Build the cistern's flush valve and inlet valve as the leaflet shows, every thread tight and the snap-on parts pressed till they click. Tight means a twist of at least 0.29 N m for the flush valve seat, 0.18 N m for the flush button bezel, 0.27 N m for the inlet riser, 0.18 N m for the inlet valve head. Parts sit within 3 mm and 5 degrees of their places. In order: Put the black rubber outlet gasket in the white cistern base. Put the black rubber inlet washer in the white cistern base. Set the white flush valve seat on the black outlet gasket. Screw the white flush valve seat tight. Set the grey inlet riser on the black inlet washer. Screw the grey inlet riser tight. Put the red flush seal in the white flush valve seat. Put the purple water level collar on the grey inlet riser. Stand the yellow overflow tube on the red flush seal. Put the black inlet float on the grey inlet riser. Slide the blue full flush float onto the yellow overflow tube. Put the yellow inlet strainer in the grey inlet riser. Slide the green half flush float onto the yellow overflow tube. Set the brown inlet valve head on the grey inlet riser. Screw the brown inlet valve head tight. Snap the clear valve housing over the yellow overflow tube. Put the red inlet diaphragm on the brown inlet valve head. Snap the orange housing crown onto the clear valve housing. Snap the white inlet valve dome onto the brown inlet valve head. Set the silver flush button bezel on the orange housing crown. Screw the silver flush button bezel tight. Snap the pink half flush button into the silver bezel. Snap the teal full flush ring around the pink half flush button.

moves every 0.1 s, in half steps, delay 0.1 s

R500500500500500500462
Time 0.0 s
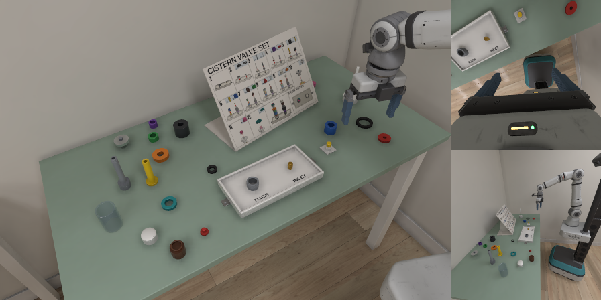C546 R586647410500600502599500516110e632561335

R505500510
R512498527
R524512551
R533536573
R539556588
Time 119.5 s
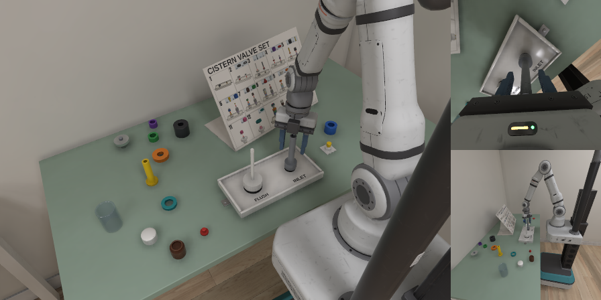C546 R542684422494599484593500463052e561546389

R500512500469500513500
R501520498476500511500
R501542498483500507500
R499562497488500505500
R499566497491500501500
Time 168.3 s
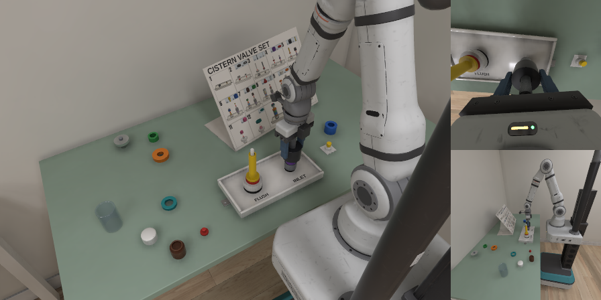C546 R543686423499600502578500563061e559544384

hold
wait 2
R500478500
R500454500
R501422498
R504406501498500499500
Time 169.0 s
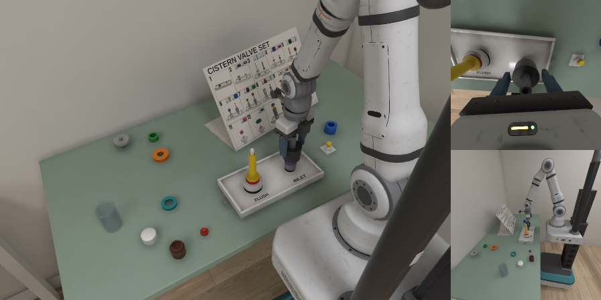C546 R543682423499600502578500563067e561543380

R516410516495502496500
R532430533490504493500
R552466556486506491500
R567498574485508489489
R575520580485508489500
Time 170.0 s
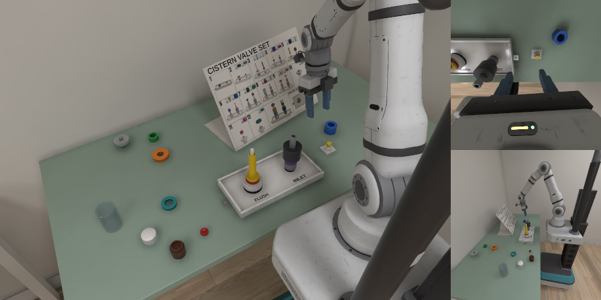C546 R567669449510598483583501556056e569547394

R565560573487506489500
R561570565486506491500
R549582551486506491500
R539588537486506491500
R521576521490504493500
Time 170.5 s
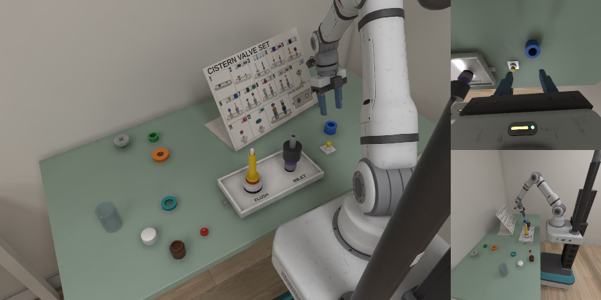C546 R583685466516594470586501551056e573565419

R510556509494504494500
R502528501
R500510500
hold
R500500500
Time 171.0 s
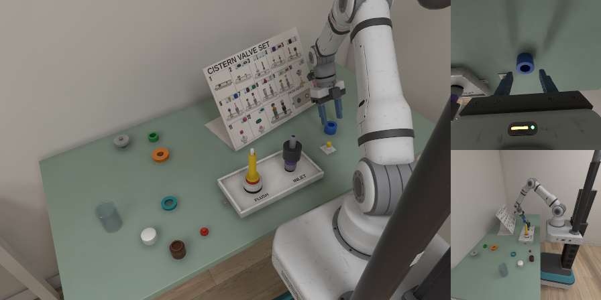C546 R585697469519591464588500548056e574576428

R500504500
R500518500
R500532500
R500540500
R500538500
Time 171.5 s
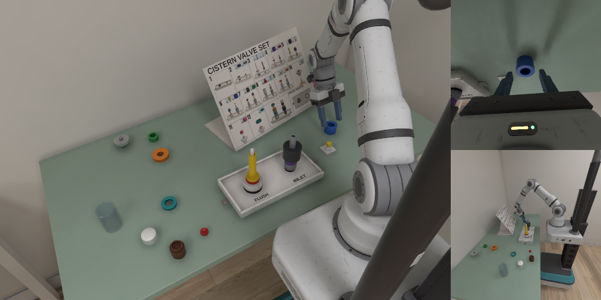C546 R585700469519591464588500548056e574578430

R501524498
hold
hold
R500498500500500500460
R500500500500500500460
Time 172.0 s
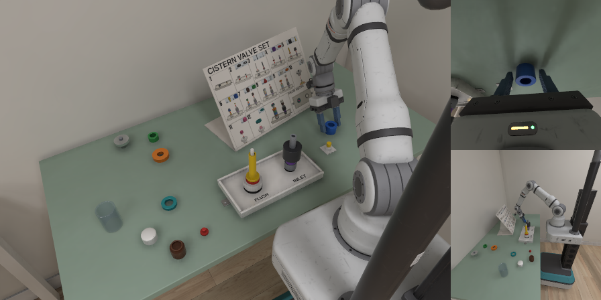C546 R586706469519591464588500548056e574581432

R500500500500500500460
R500500500500500500460
R500500500500500500460
hold
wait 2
R500474500
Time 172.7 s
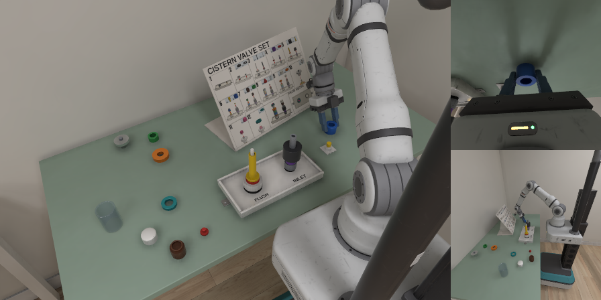C546 R585706469519591464588500548041e574581432

R497446497
R488414490
R478400478
R460396466
R447404454
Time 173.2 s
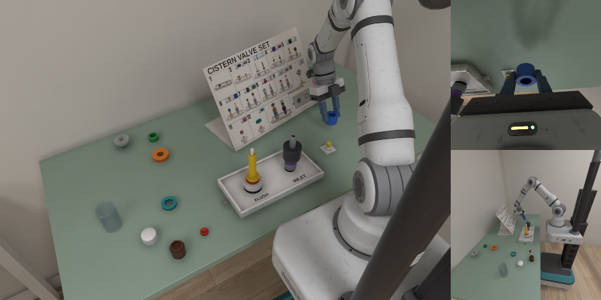C546 R583691467519592465588500548041e573571424

R435416446
R427428439
R420438433
R418446428
R417454425
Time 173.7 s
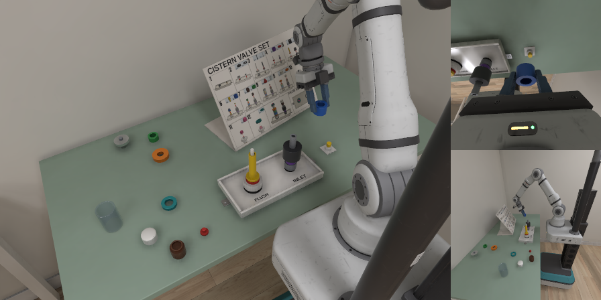C546 R567670453520592465587500548041e565555406

R417462425
R414466427
R413468424
R411470424
R411470424
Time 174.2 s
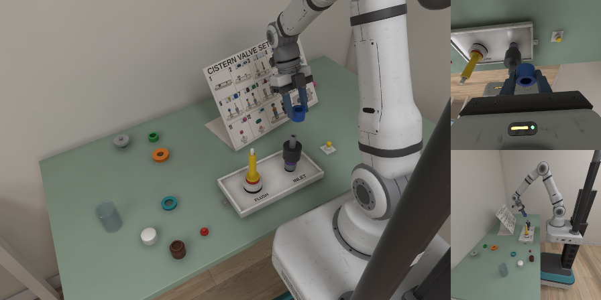C546 R545660434520591465587500549041e559547390

R408472425
R407474422
R407482422
R412496426
R430524442
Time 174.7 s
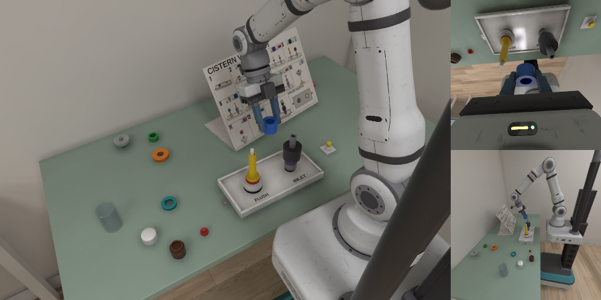C546 R523653414520591465587500549041e553543377

R453548462
R476556482
R494550494
R501530498
hold
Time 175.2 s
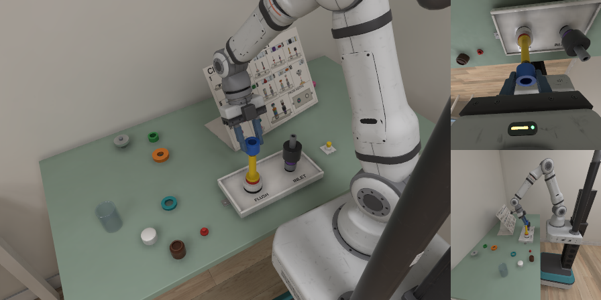C546 R512663405520591464588500548041e546546379

hold
hold
R499500504
R498502506
R499504504
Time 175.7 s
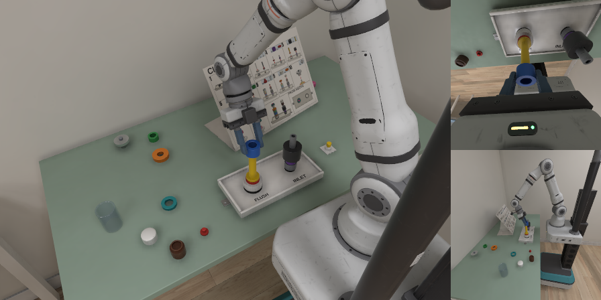C546 R512664406519591464588500548041e545546380

R498508499
R501512498
R501514498
hold
hold
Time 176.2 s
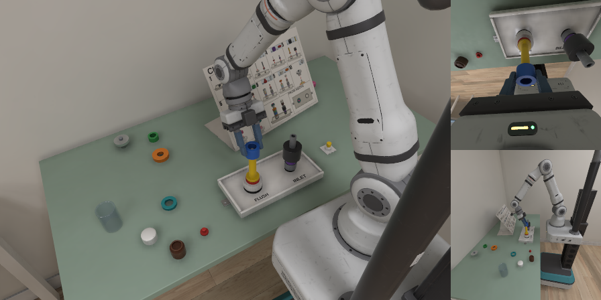C546 R512667406519591464588500548041e544547381

hold
R500518500
R500540500
R500562500
R503574499
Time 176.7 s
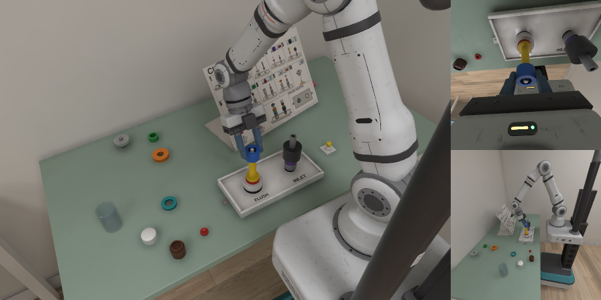C546 R512671406519591464588500548041e542549383

R503574499
R500566500
R500546500
R501526498
R500510500
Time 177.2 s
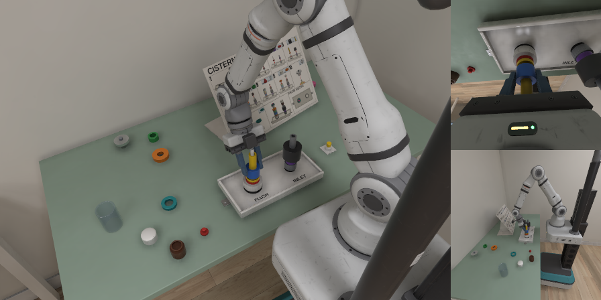C546 R512687406520591464588500548041e534556392

hold
hold
R500500500500500500514
R500500500500500500512
hold
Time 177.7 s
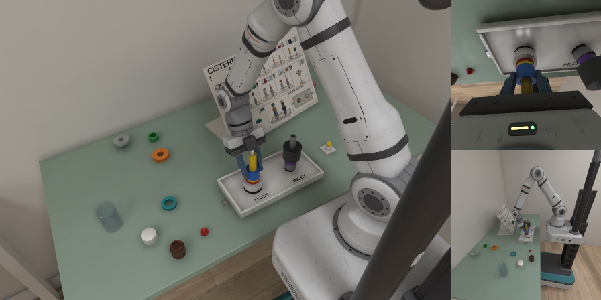C546 R512689406520591464588500548041e533557392

hold
hold
hold
R500478500
R500452500
R500420500
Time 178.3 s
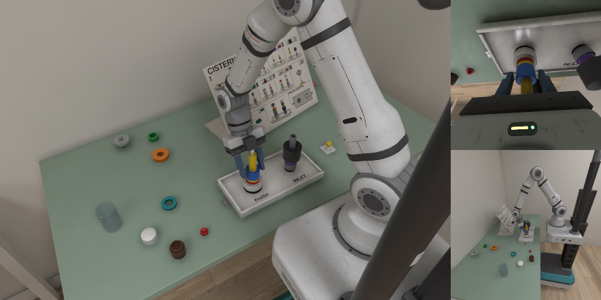C546 R512687406520591464588500548053e534556392

R500398500
R500388500
R505392504502500501500
R530414518505500504500
R560442536509500505477
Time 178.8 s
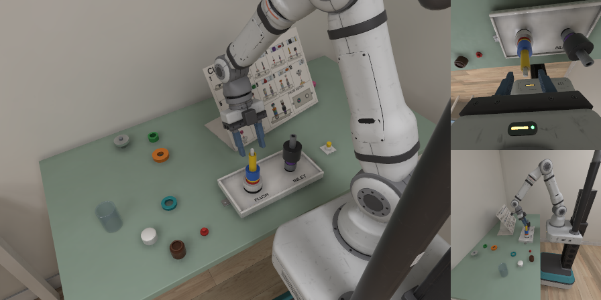C546 R512663406519592465588500548053e546546379

R584476552513500506500
R595498557513500506500
R598512560513500506500
R600518561511500504500
R599524559511500504500
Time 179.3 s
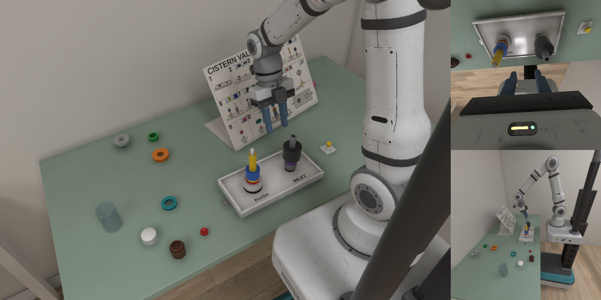C546 R532657418513596474588501548034e560541374

R597526558513498504500
R597530558513498506500
R597534558513500506500
R593546557513500504500
R588554555515500505500
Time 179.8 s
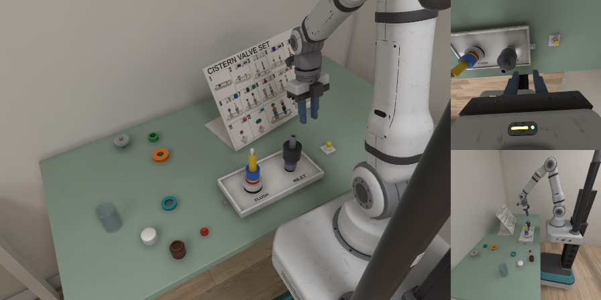C546 R557664433508598483588501548030e567541379

R579568548515500507500
R570582543515500507500
R554596534515500507500
R536602524515500505500
R520586515511500504500
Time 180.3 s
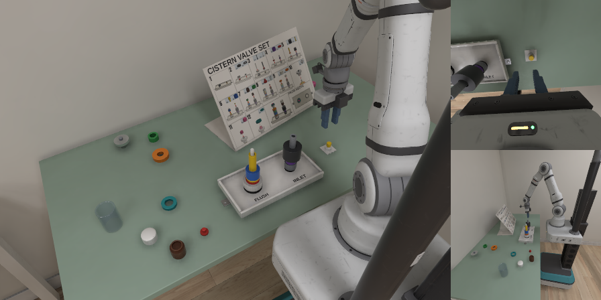C546 R576682445502600495588501548030e574548395

R508564507508500502500
R503534503
hold
R500500500502500501500
hold
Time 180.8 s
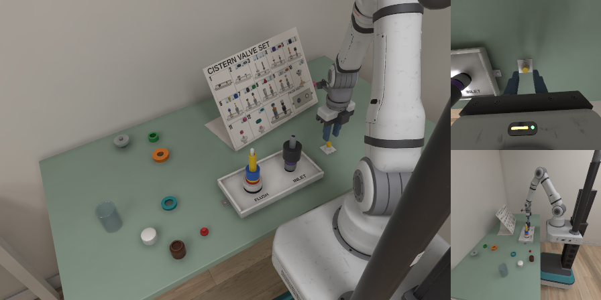C546 R579695447500600501588500548030e576554405

hold
R500514500
R499528497
R499536497
R499534496
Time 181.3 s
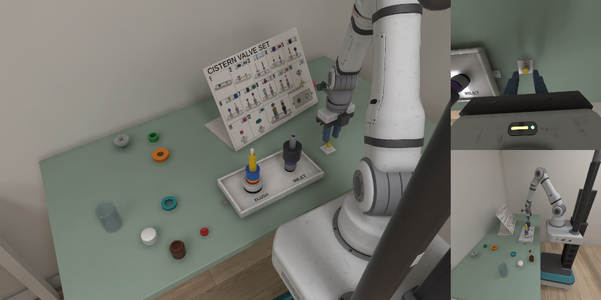C546 R579698446499600501588500548030e577555407

R501524498
R501514498
R500506500
hold
hold
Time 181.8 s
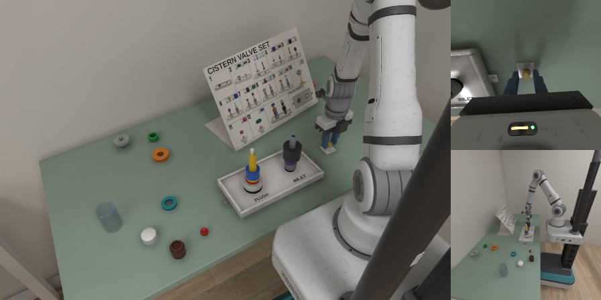C546 R578704446499600501588500548030e577559412

R500500500500500500470
hold
hold
hold
hold
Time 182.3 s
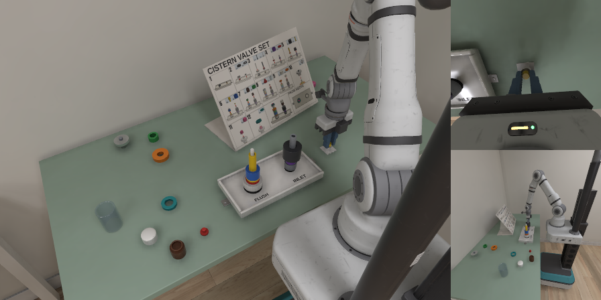C546 R578704446499600501588500548015e577559412

hold
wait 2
R500476500
R498452499
R492430493
R480420485
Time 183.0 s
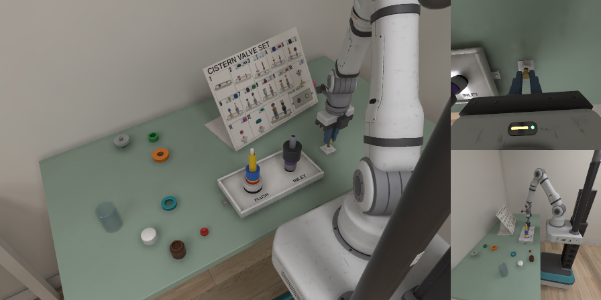C546 R578698446499600501588500548015e576556408

R460414475
R441416462
R427422452
R421426450
R418430447
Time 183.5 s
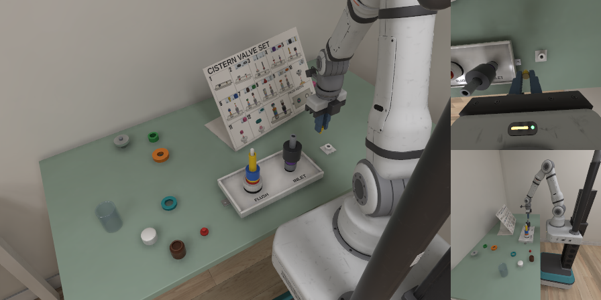C546 R565677437500600502588499548015e571544386

R418432447
R419438445
R424448449
R444480464
R469508480
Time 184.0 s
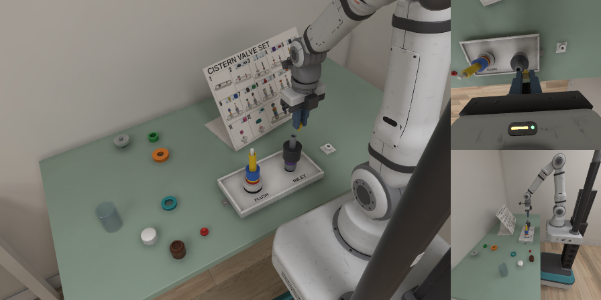C546 R545661424500600502588499548015e569538364

R487518494
hold
hold
hold
R501500503
R501502503
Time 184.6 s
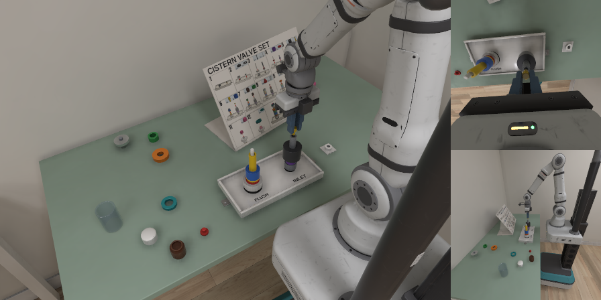C546 R543664422499600501588500548015e568538364

R501504503
R499508502
R500510500
R500512500
R500516500
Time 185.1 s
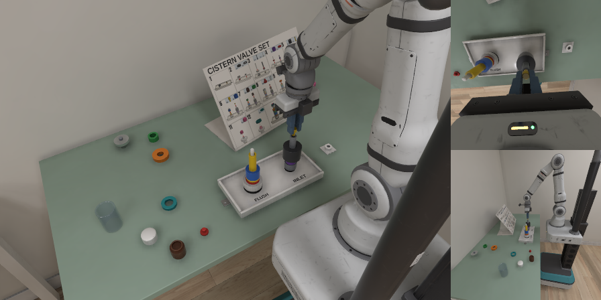C546 R543665423499600501588500548015e567538366

R500518500
R500516500
R500512500
hold
hold
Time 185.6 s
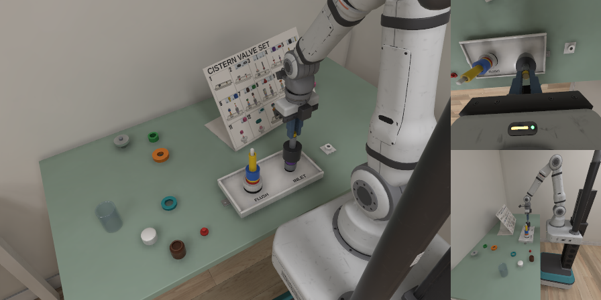C546 R543669423499600501588500548015e566539369

hold
R500500500500500500515
R500500500500500500512
hold
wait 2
R500500500
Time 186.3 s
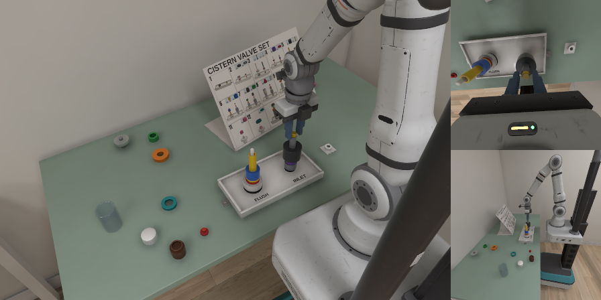C546 R543669423499600501588500548027e566539369

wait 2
R500480500
R493462502502498501500
R464462514504496501500
R433480527506494502525
R406502539507492504500
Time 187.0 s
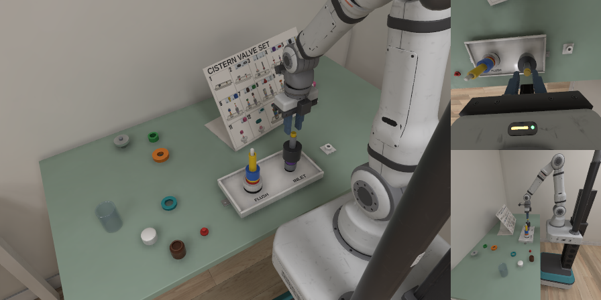C546 R540664424499600503587500549027e567538365

R396516545507490504500
R391524545507492504500
R389526547507492504500
R389526545506492506500
R392524543508492507500
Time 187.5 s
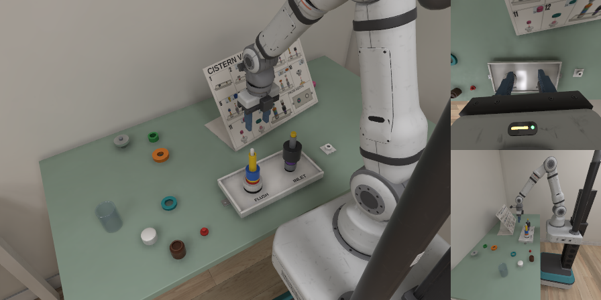C546 R514667434496600508583499555052e554543377

R391526545508492507500
R391526545506490506500
R391526545506492506500
R389524545508492507500
R389524545508492507500
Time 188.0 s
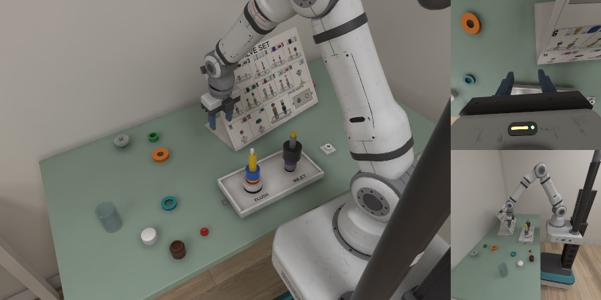C546 R487674446491599513579499561052e537553389

R389526545506492506500
R391524545506492506500
R391524545506492506500
R391526545508490509500
R394530544508490509500
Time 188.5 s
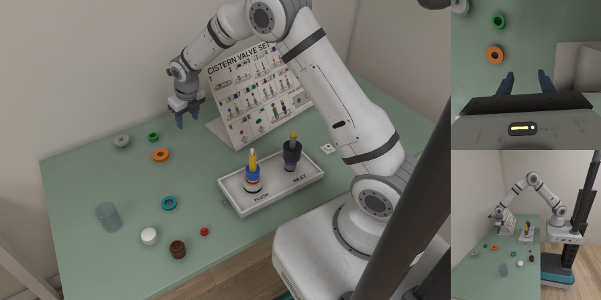C546 R459680457485597518575499567052e521567397

R394536542508492507500
R396544543508492507500
R403556541508490509500
R417566537508490509500
R444562524506492508500
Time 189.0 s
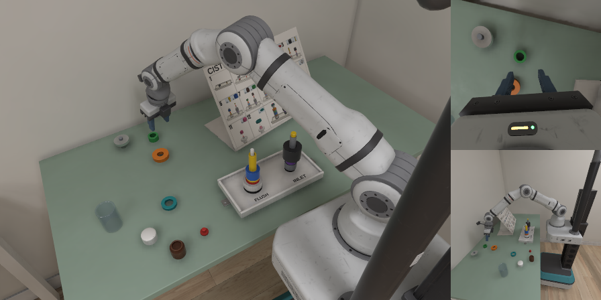C546 R432690467478595522569499572052e507589404

R470552514505494506500
R491528508
R499512504
hold
hold
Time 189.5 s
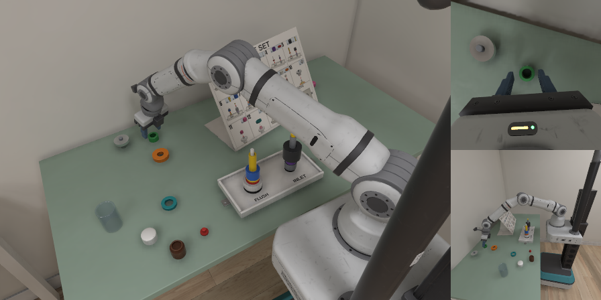C546 R424701471474594524566499575052e502601407

hold
hold
R502510501
R502522501
R504532501
R502530501
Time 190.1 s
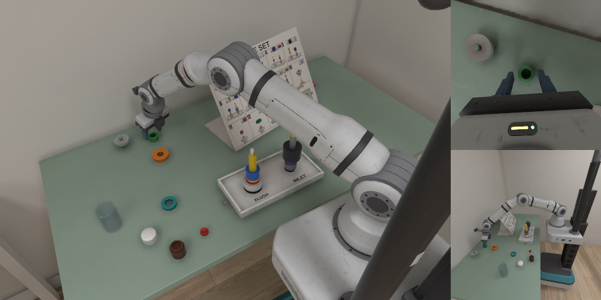C546 R424704471474594524566499575052e501602407

R503522499
R501512498
R500506500
R500502500
hold
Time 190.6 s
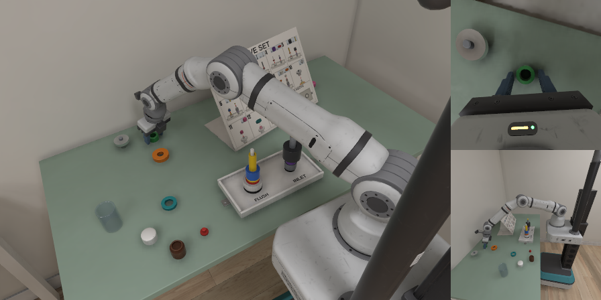C546 R425708471474593524566499575052e501605408

R500498500500500500460
R500498500500500500460
R500500500500500500460
R500500500500500500460
R500500500500500500463
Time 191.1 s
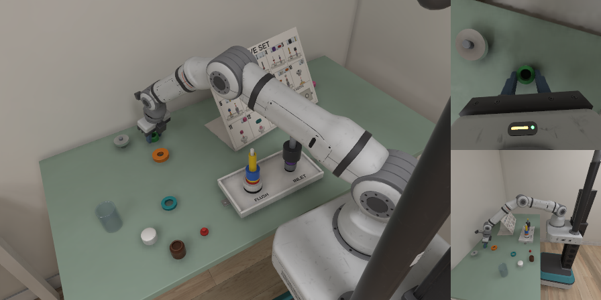C546 R425708471474594524566499575037e501605408

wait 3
R503478499500498500500
R506454494500494500500
R528432479500482500500
R550428461500470500500
R568434450500466500500
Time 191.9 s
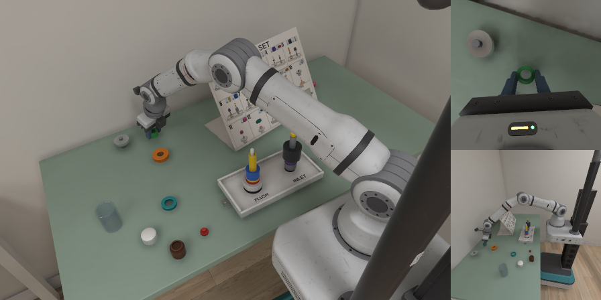C546 R427701469472593522562499579036e503597407

R577444442498466499500
R581452437498468499500
R583456436498468499500
R586458435501468498500
R586462435501468498500
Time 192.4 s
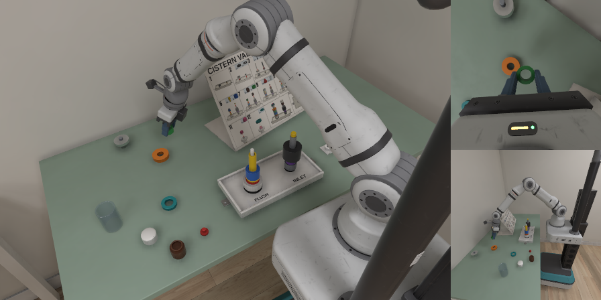C546 R446686456466593514536500593036e517572400

R585462437498468499500
R585462437498468499500
R586460435498468499500
R588460435499468497500
R587460437499468497500
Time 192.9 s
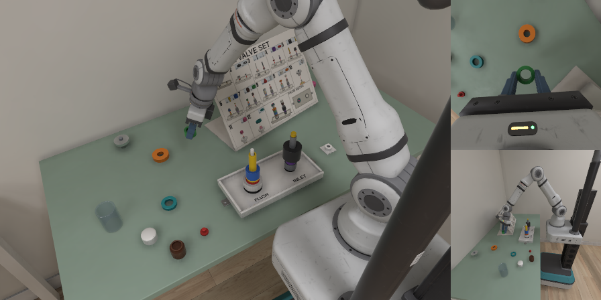C546 R467676440464593504509499600036e533555390

R587460437500468500500
R588460435500468500500
R588460435498468499500
R585462437499468497500
R585464437499468497500
